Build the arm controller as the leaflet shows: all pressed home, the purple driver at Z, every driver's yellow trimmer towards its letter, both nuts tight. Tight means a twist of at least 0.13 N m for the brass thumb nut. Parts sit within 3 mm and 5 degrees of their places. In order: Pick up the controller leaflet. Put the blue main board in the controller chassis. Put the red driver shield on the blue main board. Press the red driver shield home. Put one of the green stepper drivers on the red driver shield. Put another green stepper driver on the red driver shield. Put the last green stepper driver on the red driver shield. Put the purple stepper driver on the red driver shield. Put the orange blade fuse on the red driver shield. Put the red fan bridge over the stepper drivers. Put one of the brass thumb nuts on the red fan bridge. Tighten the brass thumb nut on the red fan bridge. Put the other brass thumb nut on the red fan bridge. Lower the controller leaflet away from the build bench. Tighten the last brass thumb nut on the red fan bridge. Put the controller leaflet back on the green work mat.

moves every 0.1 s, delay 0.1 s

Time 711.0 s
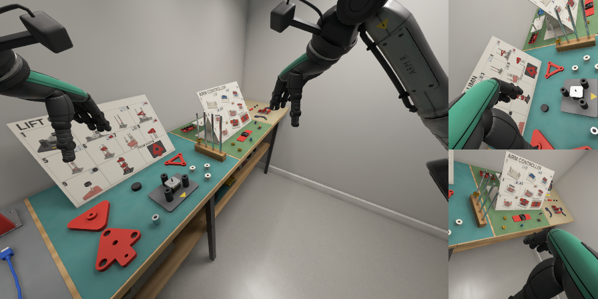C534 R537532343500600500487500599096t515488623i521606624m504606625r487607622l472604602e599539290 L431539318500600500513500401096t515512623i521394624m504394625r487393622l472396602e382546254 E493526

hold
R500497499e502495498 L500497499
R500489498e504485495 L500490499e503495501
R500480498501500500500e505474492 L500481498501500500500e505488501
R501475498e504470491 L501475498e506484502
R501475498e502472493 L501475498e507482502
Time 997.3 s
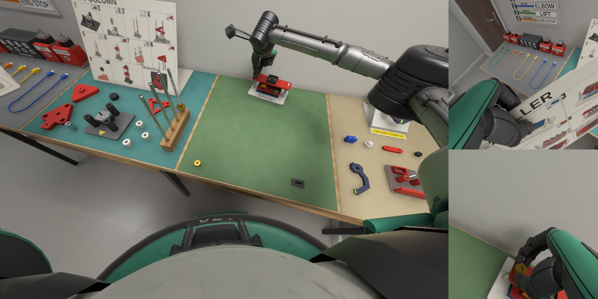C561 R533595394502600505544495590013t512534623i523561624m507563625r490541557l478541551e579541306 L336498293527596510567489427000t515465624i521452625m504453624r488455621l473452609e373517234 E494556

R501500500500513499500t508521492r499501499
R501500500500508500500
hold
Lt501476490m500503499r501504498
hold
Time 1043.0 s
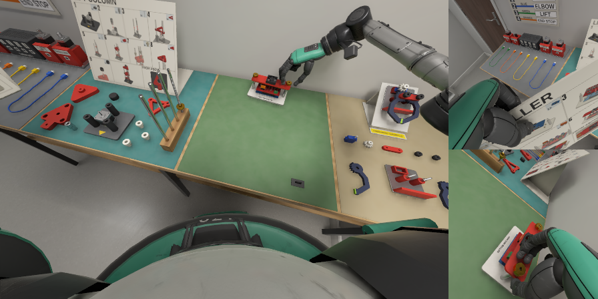C561 R564594380494600501403494525031t515524624i524570625m507570625r490540566l478539560e600541294 L336498293527596510567489427000t515465624i521452625m504453624r488454621l473452609e373517234 E494556

R501500500t500503500i500496500m500498500
Rt501505499i499498499m500498499r500500499l501500499
Rt501509498i499497499m499496498r500500497l501500497
Rt502515496i499493498m499492497
Rr500500497l501500497
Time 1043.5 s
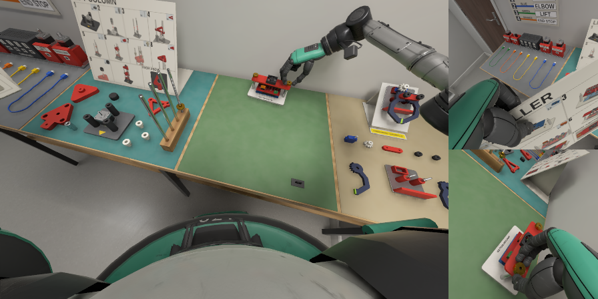C561 R565594380495600501403494525016t515532623i523563625m506563625r490540564l479539558e600541294 L336498293527596510567489427000t515465624i521452625m504453624r488454621l473452609e373517234 E494556

Rr500500497l501500497
Rm500494498r500500497
Ri499494499r500500497l500500498
R500500500500504500500t501512497r500500497l500500498
R500500499500513500500
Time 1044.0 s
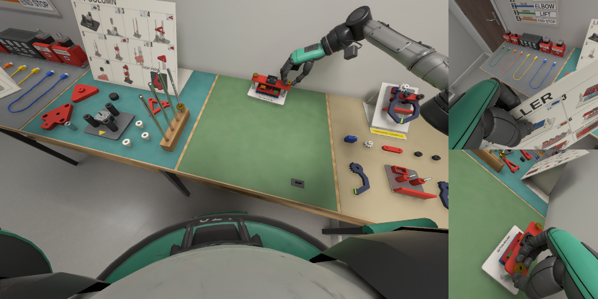C561 R565594380495600501403494526014t515533623i523562625m506562625r490540560l479539554e601541294 L336498293527596510567489427000t515465624i521452625m504453624r488454621l473452609e373517234 E494556

R501500499500524500500i499494498m500494498r500501498l500501498 Lt501476490m501505497
R501501499500534500500
R501501499500540500500e524488476
R501501499500540500500t501512496r499501499l500501499
R501501500500538500500
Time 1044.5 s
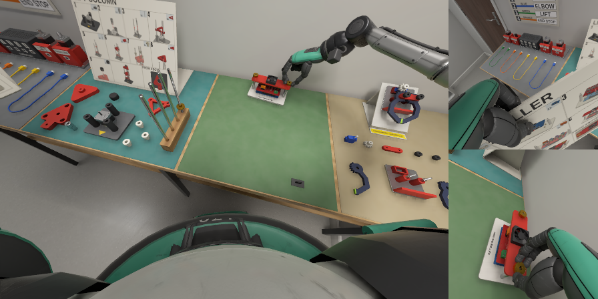C561 R565595380497600503432495573014t515533624i523562625m506562625r490541557l479540552e612537283 L336498293527596510567489427000t515465624i521452625m504453624r488454621l473452609e373517234 E494556

R500501500500537500500
R500501500500537500500i499493498r500502499l500501500e502501497
R500501500500538500500
R500500501500541500500
R500500501500544500500
